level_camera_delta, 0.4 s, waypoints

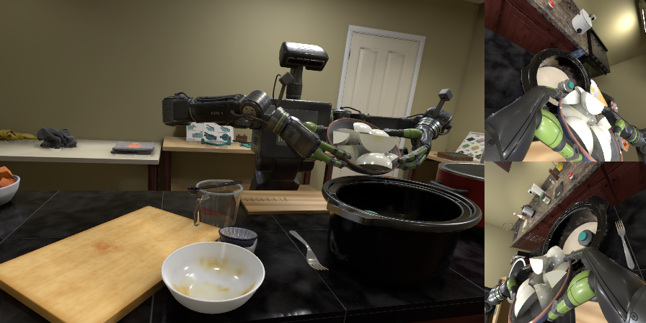R 243 102 733, 91 19 37, 24 51 -83, 96, tips 15 -13 123, 24 98 126, 6 107 125, -10 40 66, -21 39 59. L 401 103 766, -98 19 -7, -16 -51 84, 96, tips 14 16 121, 24 -106 124, 7 -106 125, -9 -40 66, -21 -39 60. Base. Camera 325, 2 22 98, 100 -8 0

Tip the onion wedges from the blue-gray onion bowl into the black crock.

R510487487530503505490t511521505i497501499m503487502r500500499l500500500 L494485486529501509496t506491502i497501500m504525501l500500500
